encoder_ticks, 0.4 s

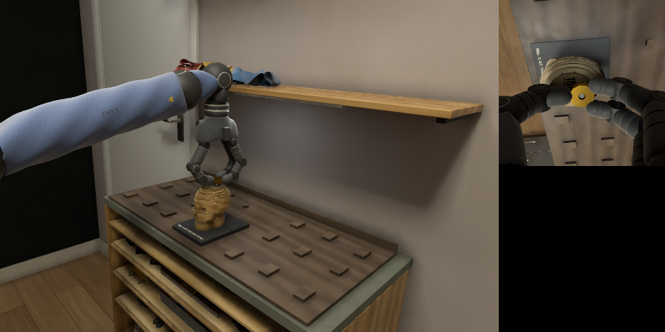R joints 34 10 7 71 14 -105 -1, 916 -448 137, 2 -1 -100, 92 -40 2, 17, tips 0 -23 158, 15 17 160, -15 16 159. Torso joints 946. Base. Camera 192 -950 441, 84 47 -28, 50 -86 4
2436,2158,2123,2861,2210,849,2036,17,0,-23,158,15,17,160,-15,16,159,946,0,0,2048

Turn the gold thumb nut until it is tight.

2450,2187,2032,2832,2473,837,2437,3,0,-18,156,15,10,157,-15,12,158,946,0,0,2048
